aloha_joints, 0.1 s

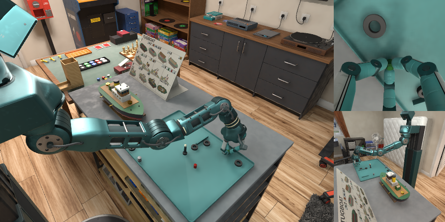R joints 19 60 49 -27 -79 -139, 657 -245 865, 0 -1 -100, -47 88 -1, 8, tips 0 -12 152, 11 7 151, -10 6 151. Torso joints 549. Base. Camera 42 -527 1586, 52 58 -63, 75 -67 0
[0.323, 1.046, 0.857, -0.470, -1.373, -2.418, 0.05, 0.000, -0.012, 0.152, 0.011, 0.007, 0.151, -0.010, 0.006, 0.151, 0.549, 0.000, 0.000, 0.000]

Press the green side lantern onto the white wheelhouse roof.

[0.323, 1.041, 0.853, -0.471, -1.364, -2.414, 0.00, 0.000, -0.001, 0.146, -0.003, -0.002, 0.143, 0.005, -0.003, 0.143, 0.569, 0.000, 0.000, 0.000]
